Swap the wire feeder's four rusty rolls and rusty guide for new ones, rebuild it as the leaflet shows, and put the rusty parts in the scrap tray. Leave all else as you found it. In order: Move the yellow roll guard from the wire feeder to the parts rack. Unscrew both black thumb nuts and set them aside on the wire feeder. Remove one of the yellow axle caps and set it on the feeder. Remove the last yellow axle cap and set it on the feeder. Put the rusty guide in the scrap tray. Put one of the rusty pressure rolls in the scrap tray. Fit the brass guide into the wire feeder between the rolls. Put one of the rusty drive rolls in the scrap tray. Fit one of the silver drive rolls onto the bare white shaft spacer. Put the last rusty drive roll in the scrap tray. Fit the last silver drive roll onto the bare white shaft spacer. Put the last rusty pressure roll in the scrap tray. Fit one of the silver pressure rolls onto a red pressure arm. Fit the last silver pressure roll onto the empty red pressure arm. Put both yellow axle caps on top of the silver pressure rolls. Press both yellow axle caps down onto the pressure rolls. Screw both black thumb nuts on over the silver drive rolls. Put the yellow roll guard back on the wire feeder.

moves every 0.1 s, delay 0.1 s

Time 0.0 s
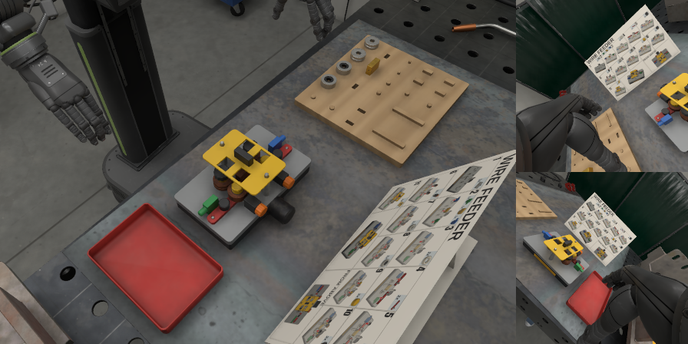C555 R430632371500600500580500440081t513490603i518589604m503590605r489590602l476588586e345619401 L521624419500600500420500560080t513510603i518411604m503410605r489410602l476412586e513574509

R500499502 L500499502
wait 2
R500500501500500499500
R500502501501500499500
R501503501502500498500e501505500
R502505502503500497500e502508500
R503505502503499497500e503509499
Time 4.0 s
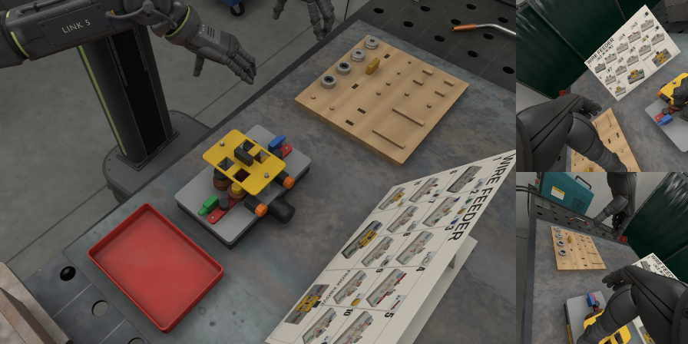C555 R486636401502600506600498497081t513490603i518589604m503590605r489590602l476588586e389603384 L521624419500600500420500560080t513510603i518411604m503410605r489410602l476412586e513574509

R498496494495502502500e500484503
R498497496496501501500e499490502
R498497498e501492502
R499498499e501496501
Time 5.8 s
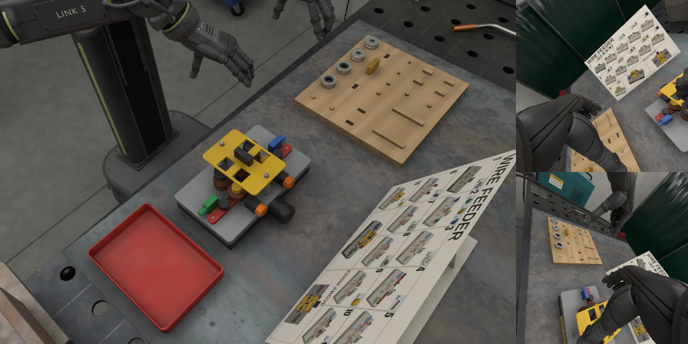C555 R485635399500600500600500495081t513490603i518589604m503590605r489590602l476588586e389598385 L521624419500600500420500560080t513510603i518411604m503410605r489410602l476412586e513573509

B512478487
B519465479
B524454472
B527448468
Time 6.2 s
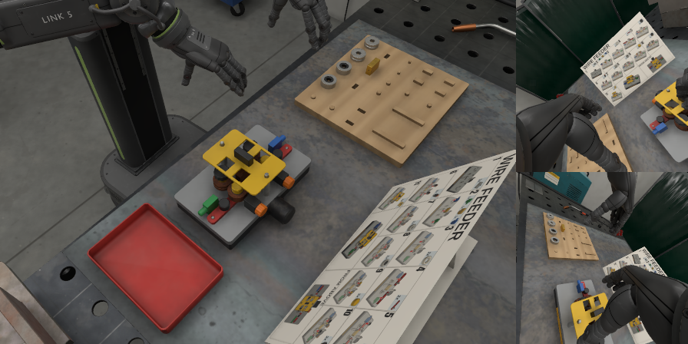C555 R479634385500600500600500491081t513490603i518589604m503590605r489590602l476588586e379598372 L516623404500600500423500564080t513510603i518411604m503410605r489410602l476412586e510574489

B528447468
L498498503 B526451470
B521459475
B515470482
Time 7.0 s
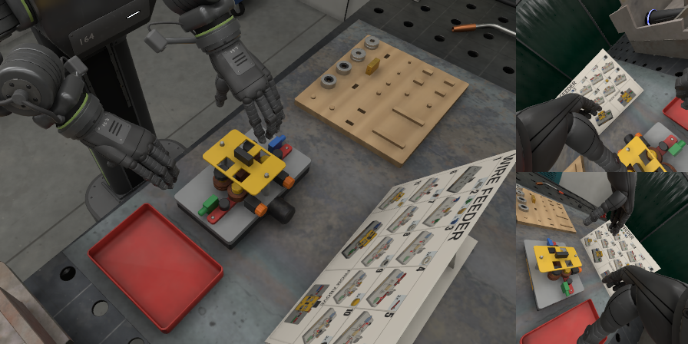C555 R458635348500600500598500480081t513490603i518589604m503590605r489590602l476588586e361598350 L496624363500600500431500572080t513510603i518411604m503410605r489410602l476412586e503573454

hold
hold
hold
hold
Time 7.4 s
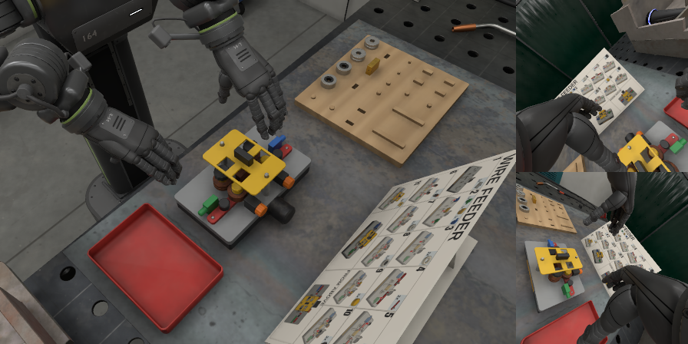C555 R458635348500600500598500480081t513490603i518589604m503590605r489590602l476588586e360598350 L496624362500600500431500572080t513510603i518411604m503410605r489410602l476412586e503574453

hold
hold
hold
hold
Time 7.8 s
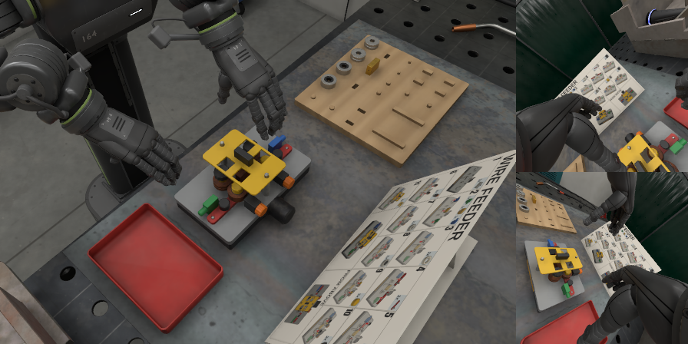C555 R458635349500600500598500480081t513490603i518589604m503590605r489590602l476588586e360598350 L496624363500600500431500572080t513510603i518411604m503410605r489410602l476412586e503573453

hold
Li499500500m500508500r500503501
Li497500500m500529494r500520500l501510505
Li496500500m501546476r501549484l504536503
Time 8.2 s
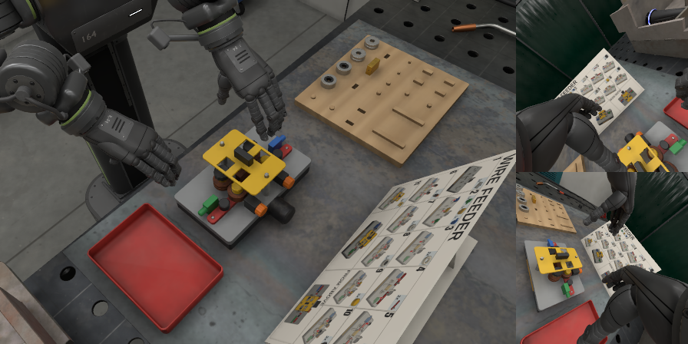C555 R458635348500600500598500480081t513490603i518589604m503590605r489590602l476588586e360598350 L496624363500600500431500572080t513510603i517411604m503416605r490412603l476412586e503573453

Li496500500m502541464r502551462l506553484
Lm502523468r502532458l505542462
Lm502507483l502518465
Lm500502494l500501481
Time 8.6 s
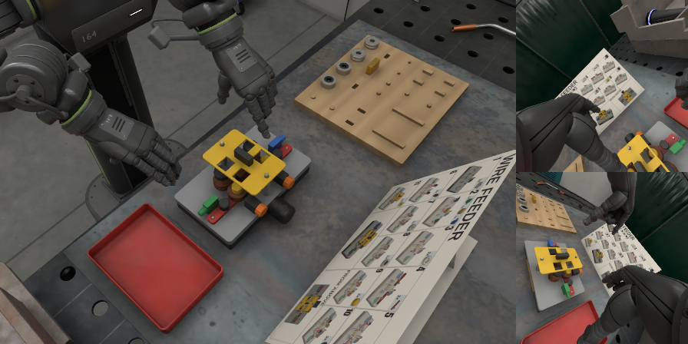C555 R458635348500600500598500480081t513490603i518589604m503590605r489590602l476588586e360598350 L496624363500600500431500572060t513510603i513412604m505463569r491467564l482468563e503573453

Lm500500495l500499493
Lm500500496r500500496l500500496
Ri499500500m500492500r500497501
Ri497500500m500471494r500480500l501490505 Lr500500498
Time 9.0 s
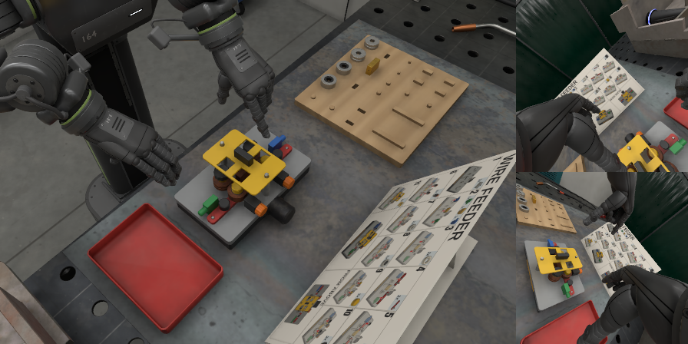C555 R458635348500600500598500480081t513490603i518589604m503589605r489590602l476588586e360598350 L496624363500600500431500572060t513511603i513412604m505463563r492467557l482467551e503573453

Ri496500500m501454476r501451484l504464503 Lr500500499
Ri496500500m502458464r502450462l506447484
Rm502477468r502468457l505458462
Rr501490472l502482463
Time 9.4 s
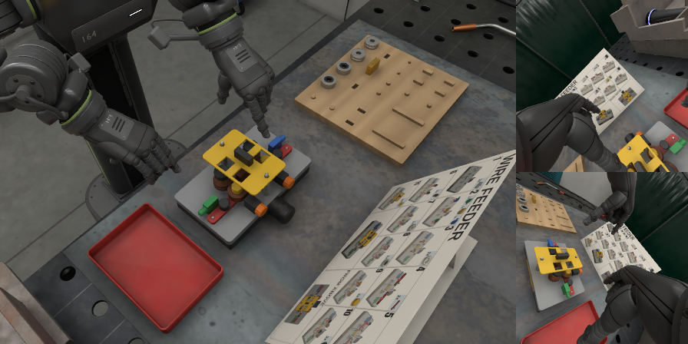C555 R458635348500600500598500480062t513490603i513588604m505540577r491537577l481540581e360598350 L496624363500600500431500572060t513511603i513412604m505463563r492467556l482467550e503573453

Rm500498493r500499490
Rm500500495r500500498l500500495
Rr500500498l500500498
L498500502499499503500
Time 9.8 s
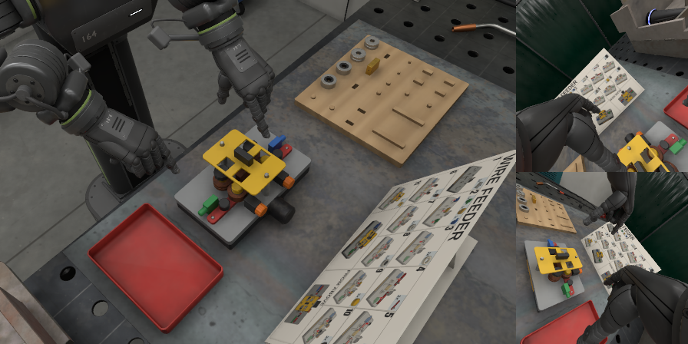C555 R458635348500600500598500480060t513489603i513588604m505537564r491533559l482532552e360598350 L496624363500600500431500572060t513511603i513412604m505463563r492467556l482467550e503574453

Rr500500498 L492502502497498509500e503502502
Rl500500499 L485503502494495518500e506502505
L476503501492492528500e508502508
Rr500501499 L468500501489487538500e512503511
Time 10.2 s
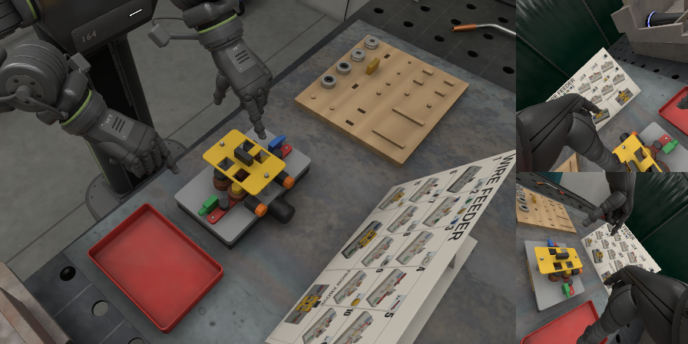C555 R458635348500600500598500480060t513489603i513588604m505537562r491533557l482532551e360598350 L493624363488599497429494570060t513511603i513412604m505463562r492467556l482467550e504574455

L460494501487483549500e515505515
L456484501487477560500e518506519
L456471500487471570500e520508522
L463456499490465579500e521509526
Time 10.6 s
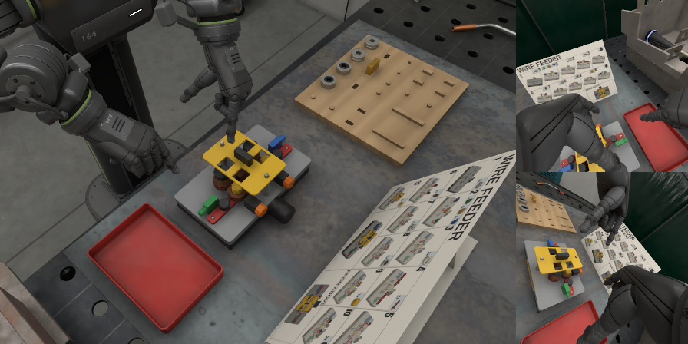C555 R458635348500600500598500480060t513489603i513588604m505537562r491534556l482532550e360598350 L479622362441578477428462558060t513511603i513412604m505463562r492467556l482467550e509575460

L476442498493459588500e522510529
L495432498497455595500e523512532
L519429499502451602500e524514534
L544434503506449607500e523516536
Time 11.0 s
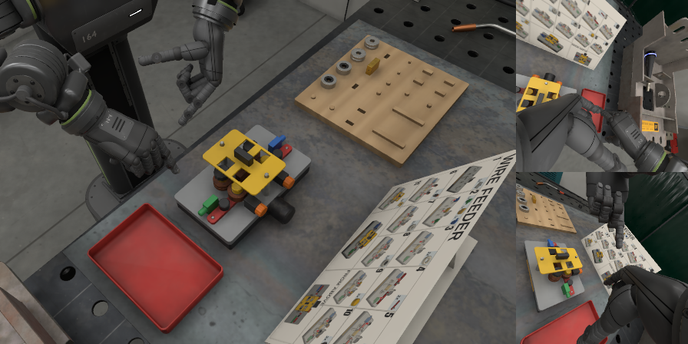C555 R458635348500600500598500480060t513489603i513588604m505537562r491534556l482532550e360598350 L470601359421501439471412537060t513511603i513412604m505463562r492467556l482467550e516577470

L567447509510449612500e522518538
L584468517512449614500e520519539
L594494526514449614500e518520540
L593519536515449612500e516521540
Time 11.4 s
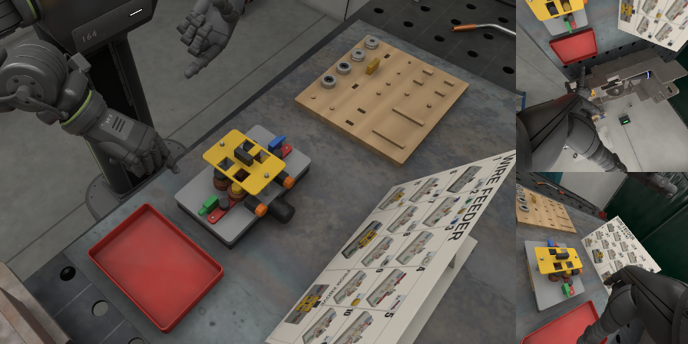C555 R458635348500600500598500480060t513489603i513588604m505537562r491534556l482532550e360598350 L494583360504458409562430535060t513511603i513412604m505463562r492467556l482467550e522582483

L583542546515450608500e513520539
L567560555517450603500e510518538
L547570562517451596500e507516536
L527573567518453587500e505516533
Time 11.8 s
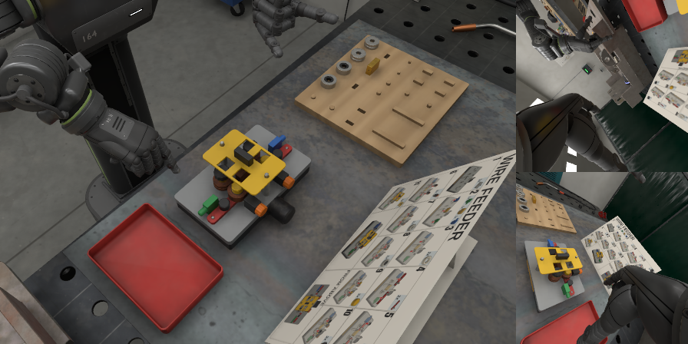C555 R458635348500600500598500480060t513489603i513588604m505537562r491534556l482532550e360598350 L522598375568526431569511572060t513511603i513412604m505463562r492467556l482467550e526588496

L509570568519456577500
L495563566520459567500
L486553561520464557500
L481543554519469547500
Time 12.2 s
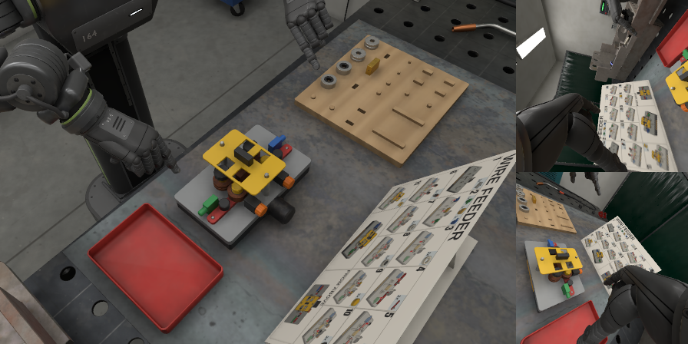C555 R458635349500600500598500480060t513489603i513588604m505537562r491534556l482532550e360598350 L526623397541587473507527596060t513511603i513412604m505463562r492467556l482467550e527593506

L480532546517475537500
L482522535514481528500
L486513524510488518500
L492507513506493510500
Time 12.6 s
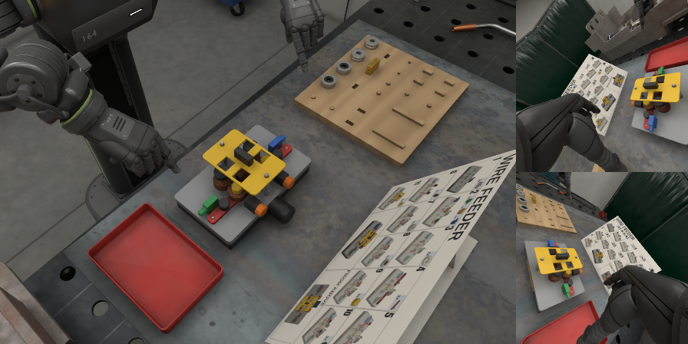C555 R458635349500600500598500480060t513489603i513588604m505537562r491534556l482532550e360598350 L519634412506600496473505596060t513511603i513412604m505463562r492467556l482467550e527595510

hold
hold
hold
hold
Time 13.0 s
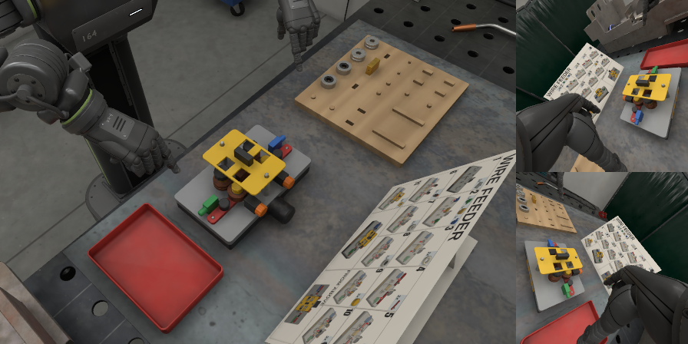C555 R458635349500600500598500480060t513489603i513588604m505537562r491534556l482532550e360598350 L518635414500600500469500595060t513511603i513412604m505463562r492467556l482467550e527595510

hold
L499499501
L499498502
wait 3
L498500499500502500500t500499501i500502501
L496502496500504500500t500493501i500507501
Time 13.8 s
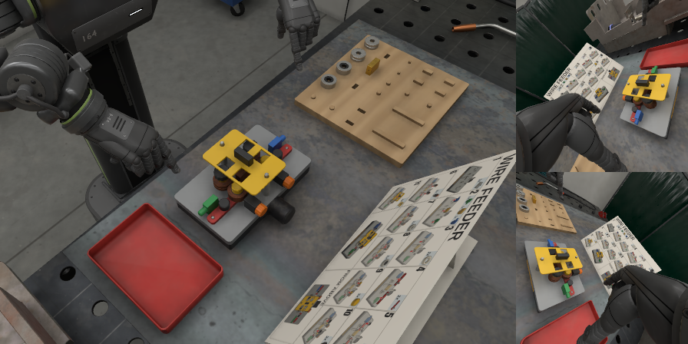C555 R458635349500600500598500480060t513489603i513588604m505537562r491534556l482532550e360598350 L518635415500600500469500595060t513511603i513412604m505463562r492467556l482467550e527595511

L493504491500508500500t500489501i500512501
L491505486500511500500t500488501i500512500
L488507480500516500500i500511500
L485509475499519500500t500495499i500511500
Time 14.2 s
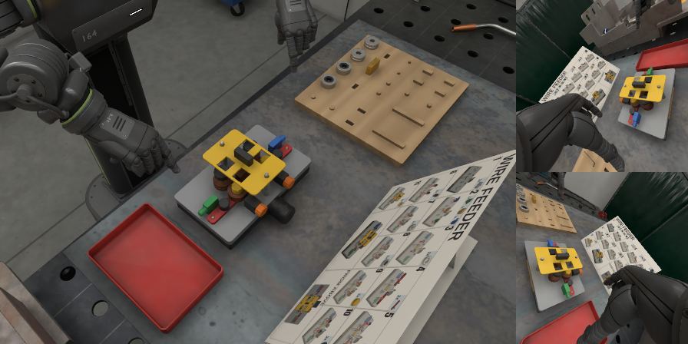C555 R458635349500600500598500480060t513489603i513588604m505537562r491534556l482532550e360598350 L516636411500600500477500597041t513499606i513426605m505463562r492467556l482467550e528595507

L483510471499522500500t500496498i500512500
L482511470499523500500t500492500i500511500e503502468
L482511469499523500500t500490500i500506500
L482511469499523500500t500489500i500504500
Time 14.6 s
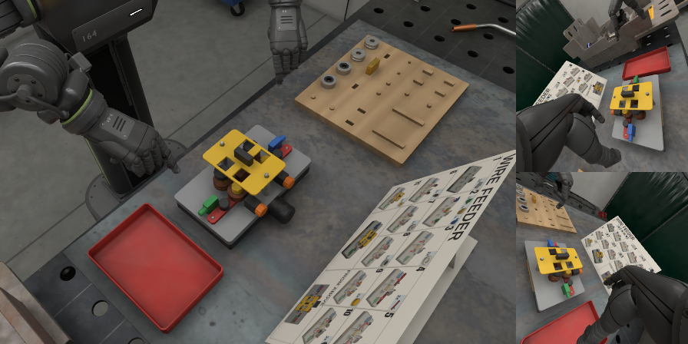C555 R458635348500600500598500480060t513489603i513588604m505537562r491534556l482532550e360598350 L510639402500600500502500600027t513492605i513440606m505463562r492467556l482467550e529596497

L482511469499523500500t500490500
L482511470499524500500t500496499i501507498
L482511470499524501500t501482495i503521493m500500498r500500498l501500498
L482511470500524501500t500497500i500499500m499500500r500499500l501500500
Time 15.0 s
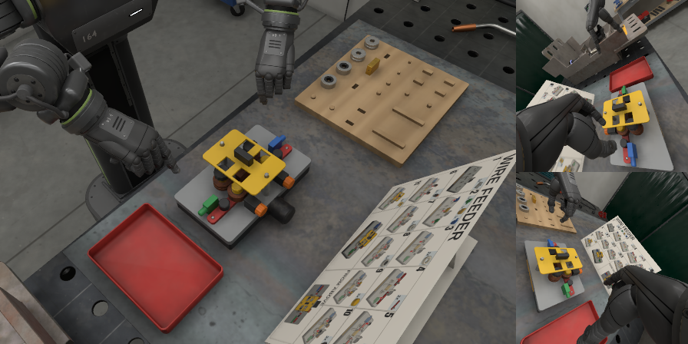C555 R458635348500600500598500480060t513489603i513588604m505537562r491534556l482532550e360598350 L505643392500600500528500596014t513481604i513446604m505463562r492467556l482467550e529599485

L482511470500523500500t501489498i501506499m500500499r500499499l500500499
L482511471499522500500t499506502i498488503m500500501r500500501l500500501e493513460
L484511473499521500500
L486510477499518500500
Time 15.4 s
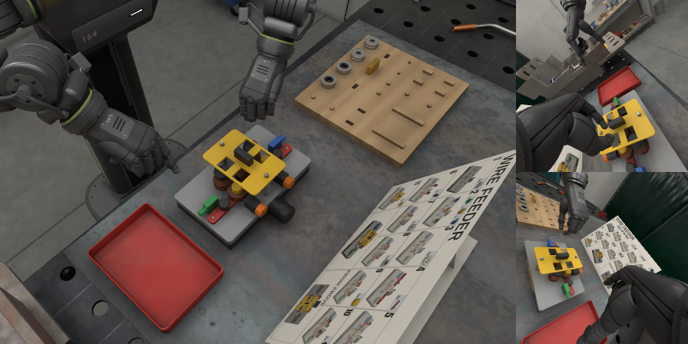C555 R458635348500600500598500480060t513489603i513588604m505537562r491534556l482532550e360598350 L499647382500600501552500586006t513474604i514448604m505463562r492466555l482467550e527604472

L488512481499515500500
L491513486499511500500
L494513492499507500500
L497511497500504500500
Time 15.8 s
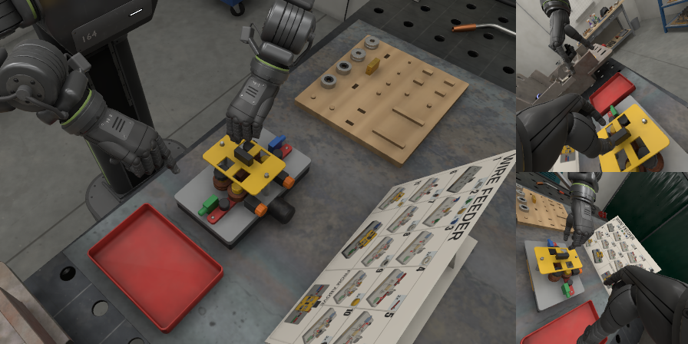C555 R458635348500600500598500480060t513489603i513588604m505537562r491534556l482532550e360598350 L495651375500600500565500576013t512479604i513443605m505463562r492467556l482467550e524608464

hold
hold
hold
L500500501
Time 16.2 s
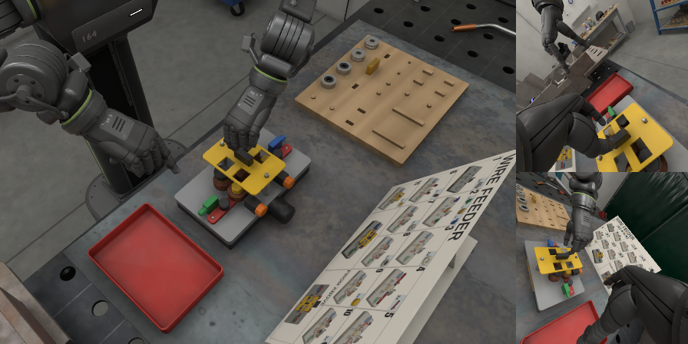C555 R458635348500600500598500480060t513489603i513588604m505537562r491534556l482532550e360598350 L495653374500600500567500574013t512479604i513443605m505463562r492467556l482467550e524609463

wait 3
L500503502
L500507502
L500514502
L500518502499499499500
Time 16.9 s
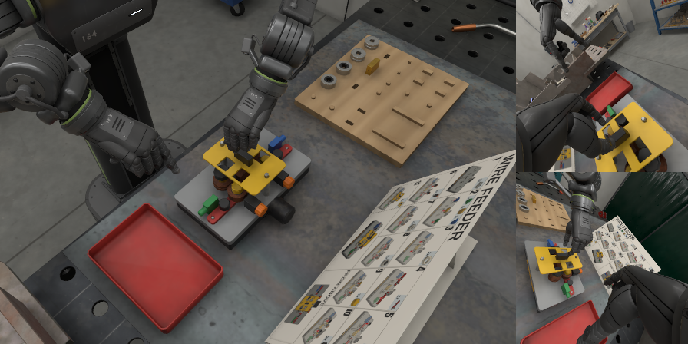C555 R458635348500600500598500480060t513489603i513588604m505537562r491534556l482532550e360598350 L495655374499600500567500574013t512479604i513443605m505463562r492467556l482467550e524610463

L500521502
L500520502t500496500i500502500e500507499
L500517502t500494500i500504500
L500512501
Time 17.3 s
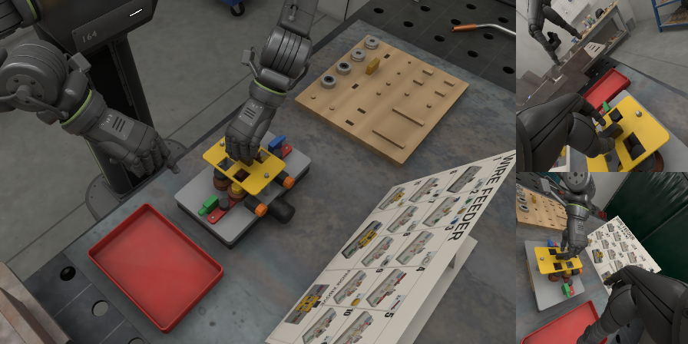C555 R458635348500600500598500480060t513489603i513588604m505537562r491534556l482532550e360599350 L495662375500600500566500575009t512476605i513444605m505463562r492467556l482467550e525613463

Lt500495500i500504500
Lt500496500i500504500
Lt500501500i500504500
Lt500501500
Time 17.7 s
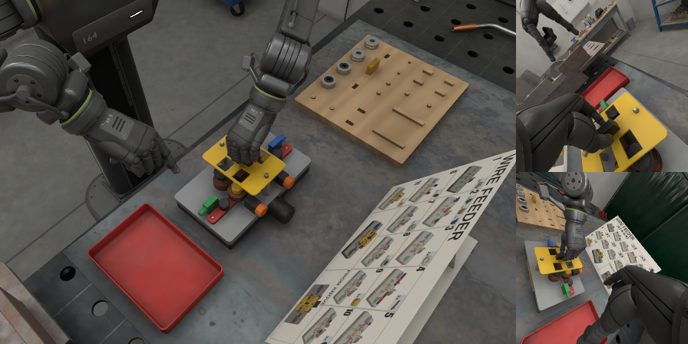C555 R458635348500600500598500480060t513489603i513588604m505537562r491534556l482532550e360599350 L495664374500600500567500575005t512473605i513448606m505463562r492467556l482467550e525614463

Lt501495499i501504499r500500499
Lt501489497i501508497m500500498r500500498l500500498
Lt501486496i502511496m500500497r500500497
Li502511496l501500498
L500497502t501487496i502512496m500500497r500500498l501499498
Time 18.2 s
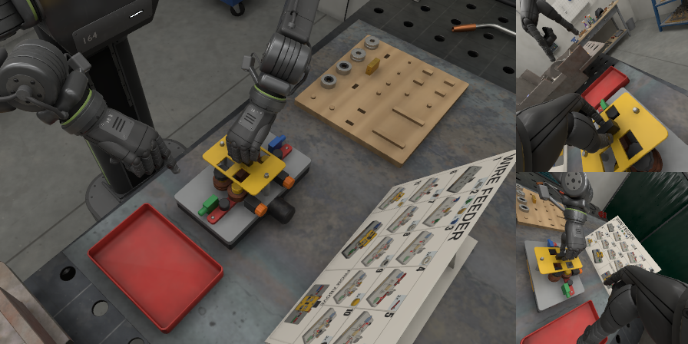C555 R458635348500600500598500480060t513489603i513588604m505537562r491534556l482532550e360599350 L495664374500600500566500575002t513471604i513450605m505463560r492467553l482467548e525614463

L500492502r500500498
L500487502m500500497r500500498l500500498
L499482501
L502483503500499500500m500500497r500500498l500500498
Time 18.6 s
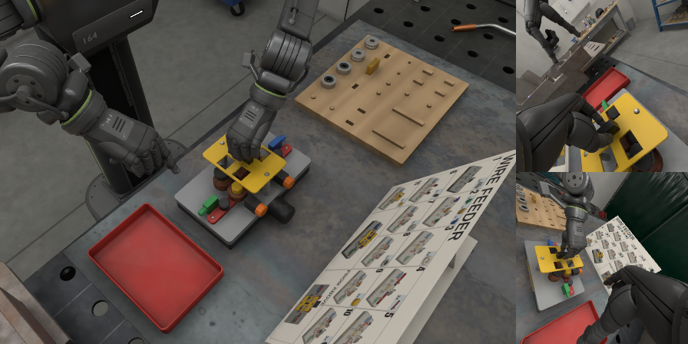C555 R458635348500600500598500480060t513489603i513588604m505537562r491534556l482532550e360599350 L495661375500600500566500575002t513471605i513450605m505463557r492467551l482467546e525612464

L507486505500496500500
L516491509500492500500
L526496513500487500500m500500498r500499498l500499498
L535500517500482500500e509496526
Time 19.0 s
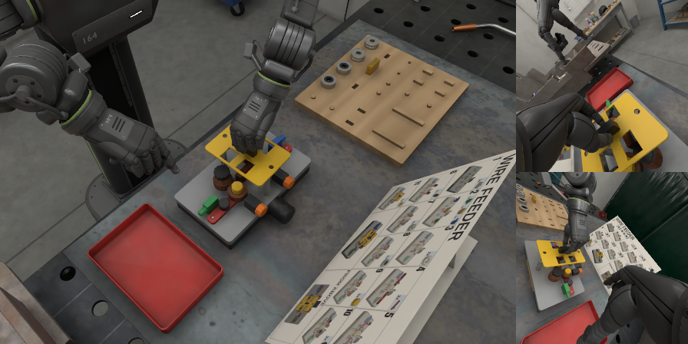C555 R458635348500600500598500480060t513489603i513588604m505537562r491534556l482532550e360599350 L499658376500600500561500579002t512471605i513450605m505463554r492466549l482466544e526611467

L542503520500478500500e509494528
L546505522500476500500e509496532
L548508523500475500500m500499499r499499499l500499500e507496530
L548509523500475500500
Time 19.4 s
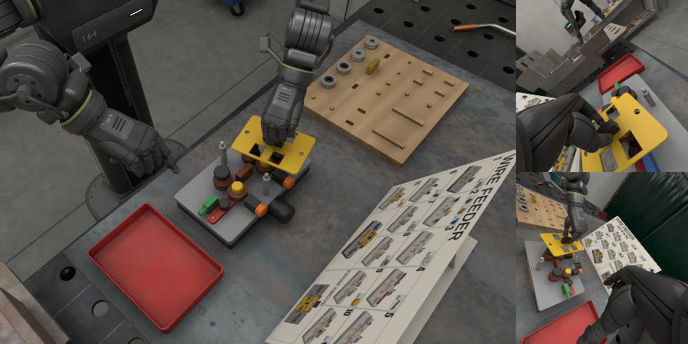C555 R458635348500600500598500480060t513489603i513588604m505537562r491534556l482532550e360598350 L514659382500600500539500592002t512471605i513450605m506463553r492466548l482465543e529609477

L548511523500475500500
L548511523500475500500
L548512523500475500500
L548512523500475500500
